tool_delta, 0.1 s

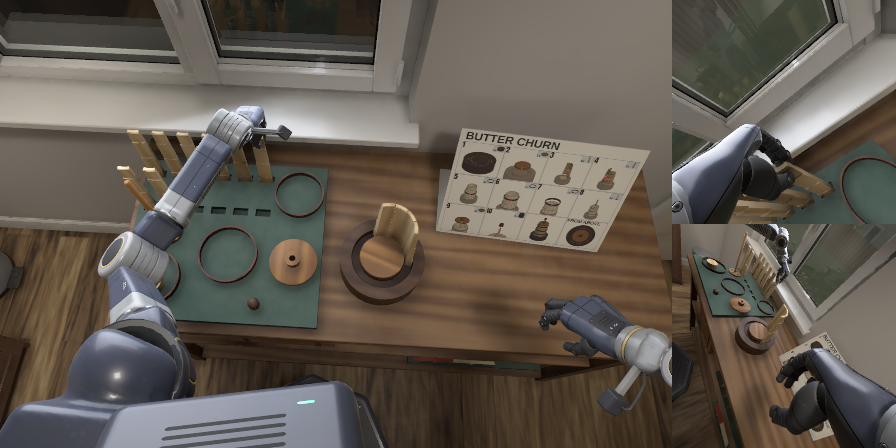R 389 842 145, 0 100 0, -54 0 84, 32, tips 15 23 124, 24 70 126, 6 70 125, -10 40 66, -22 38 59. L -185 993 633, 0 100 0, -5 0 -100, 5, tips 14 -36 124, 23 -55 126, 6 -57 125, -10 -40 60, -21 -40 54. Base. Camera 1195, 0 92 39, 100 0 0

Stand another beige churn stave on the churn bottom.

R500500500t500500500i499501500m500500500r500500500l500500500 L500500500500500500495t504476490i498513495m500511495r500499497l500499498 B500500500
